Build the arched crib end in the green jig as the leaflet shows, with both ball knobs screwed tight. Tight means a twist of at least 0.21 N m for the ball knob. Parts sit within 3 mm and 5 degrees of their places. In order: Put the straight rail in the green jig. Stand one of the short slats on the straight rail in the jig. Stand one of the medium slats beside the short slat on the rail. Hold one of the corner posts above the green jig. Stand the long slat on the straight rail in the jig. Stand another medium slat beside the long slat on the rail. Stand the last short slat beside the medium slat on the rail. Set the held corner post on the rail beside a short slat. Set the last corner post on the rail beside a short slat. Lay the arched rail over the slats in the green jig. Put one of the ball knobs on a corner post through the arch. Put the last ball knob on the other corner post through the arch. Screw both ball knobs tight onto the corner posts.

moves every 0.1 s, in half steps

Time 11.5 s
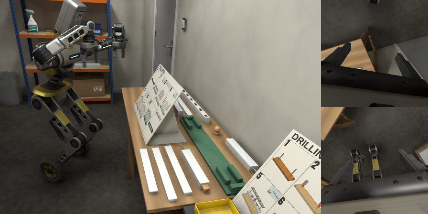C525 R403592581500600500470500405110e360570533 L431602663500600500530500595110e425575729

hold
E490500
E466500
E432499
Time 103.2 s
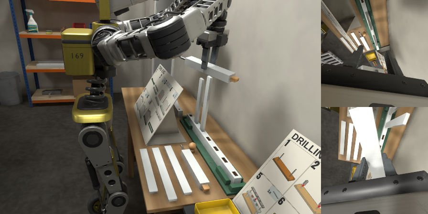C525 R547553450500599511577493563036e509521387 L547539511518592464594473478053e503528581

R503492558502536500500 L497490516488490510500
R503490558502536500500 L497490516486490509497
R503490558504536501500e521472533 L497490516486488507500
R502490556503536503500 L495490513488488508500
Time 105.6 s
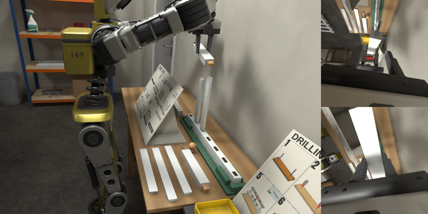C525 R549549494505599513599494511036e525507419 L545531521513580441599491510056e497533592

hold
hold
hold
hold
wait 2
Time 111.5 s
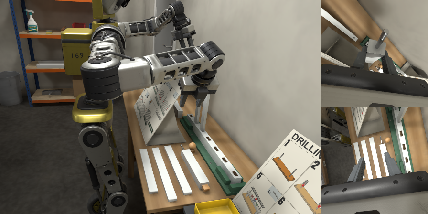C525 R531581426489587548598500522048e473542367 L541559538539592496566470431035e491537600

R472564453512500502500e445522495 L503520496524522485500
R469564452514500502500 L503518494524522485500
R471564451514500502500 L501518496526520484500
R473564451513500504500 L501516496526520484500
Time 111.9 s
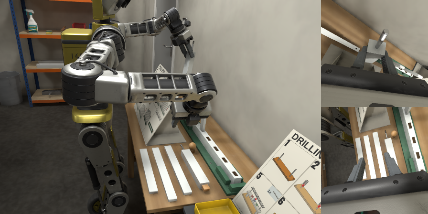C525 R524596415487580558598500522048e462545366 L542564537551586508549479415035e492537599

R473562451513500504503e474510501 L503518496524522485500
R471562449515500504500 L505518493524522485500
R474562453514500502497 L505518493524522485500
R476564459510500503500 L507518489524522485500
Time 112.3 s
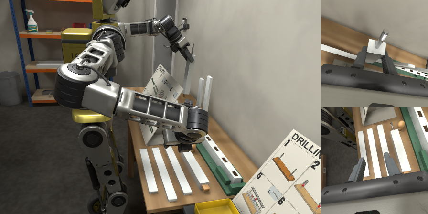C525 R518610404485573567598500522046e458546366 L543568535562577514532491406035e493537597

R484562468508500501500 L508522483521518487500
R487560479506500501500 L507526473517514490500
R492562489e540482499 L511532460511508492500
R498562498 L514534450505504495500
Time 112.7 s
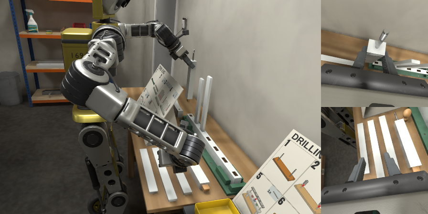C525 R516623400484570569598500522046e463545366 L545574529569571516523500403035e497539592

R500564502e559484502 L517538443
R502560502 L514536442
R500548502 L512528454
R498530502 L506518469
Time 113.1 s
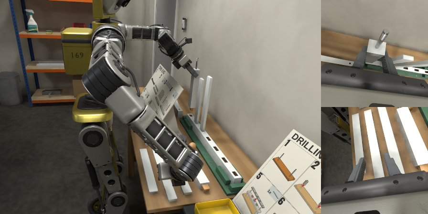C525 R516634401484570569598500522046e475543367 L548581518569571516523500403035e504542581

R498514500 L502508486
hold
L500500500
R500500500
R500502500
R500510500
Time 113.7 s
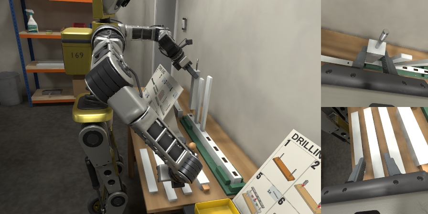C525 R516636401485571569598500522046e477543368 L548582517569571516523500403035e504543580

R498520500500498500503
R500530500
R502538500500500500495
R500536500e530516512
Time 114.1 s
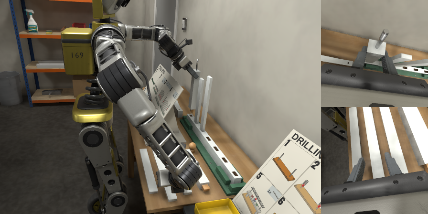C525 R516641401484570569597500523044e483544369 L548582517569571516523500403035e504543580

R500530502
R500520502
R502512502e505508505
R500508500
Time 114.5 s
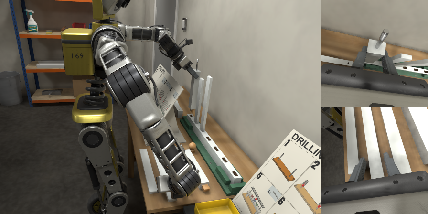C525 R516646401484570569597500523044e487547371 L548582517569571516523500403035e504543580

hold
hold
hold
R500500500500500500460
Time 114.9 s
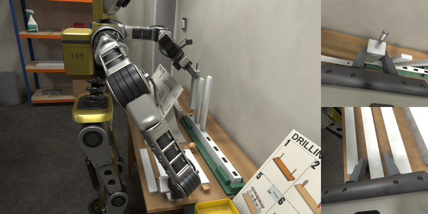C525 R516647401484571569597500523044e487547371 L548582517569571516523500403035e504543580

R500500500500500500460
R500500500500500500460
R500500500500500500490
R500500500500500500490
R500500500500500500490
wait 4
R500490500
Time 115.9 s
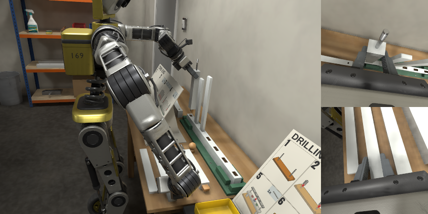C525 R516647401484570569597500523029e487547371 L548582517569571516523500403035e504543580

R500478500
R502460498498498498500
R506442497497494494500
R510426499494490489500e441470484
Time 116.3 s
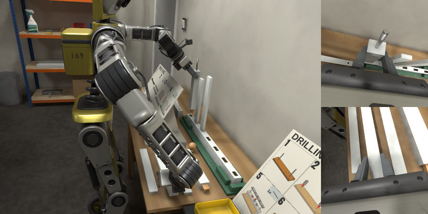C525 R517639401484572567597498524029e480544368 L549582517569571516523500403035e504543580

R514420500492486483500
R519416504487482479500
R519414506487480478500
R521422509487480476500
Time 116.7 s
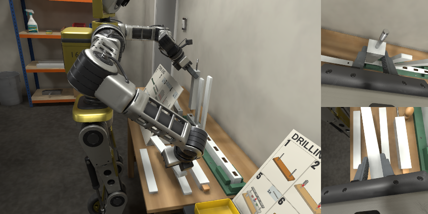C525 R520621401488580559592487537029e466539366 L549582517569571516523500403035e504543580

R522436511487480476500
R522450517485480476500
R523458519485480476500
R525464521487480476500
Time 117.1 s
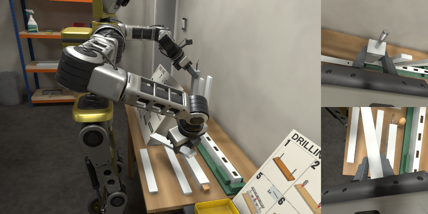C525 R525609404495588547582476552029e461537366 L548582517569571516523500403035e504543580

R525466521487480476500
R525468523487480476500
R525466523487480476500
R525466521487478476500
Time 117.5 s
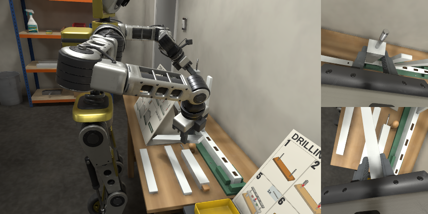C525 R530603408504592539570470565029e461537366 L548582517569571516523500403035e504543580

R525466521485478476500
R525464521485480476500
R525464521485480476500
R525464521487480476500
